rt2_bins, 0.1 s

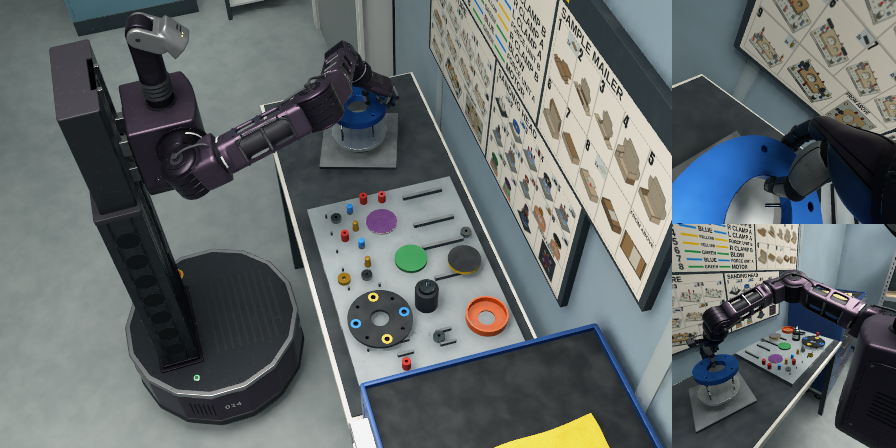R 567 70 135, -5 3 -100, 99 -13 -5, 35, tips 13 15 105, 19 62 105, 5 62 105, -9 36 47, -18 35 43. Base. Camera 129 -1400 1577, 12 61 -78, 96 -28 -7

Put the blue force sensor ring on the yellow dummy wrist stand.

0 128 129 128 128 128 128 193 128 128 128 128 128 128 128 128 128 128 128 128 128 128 128 128 128 128
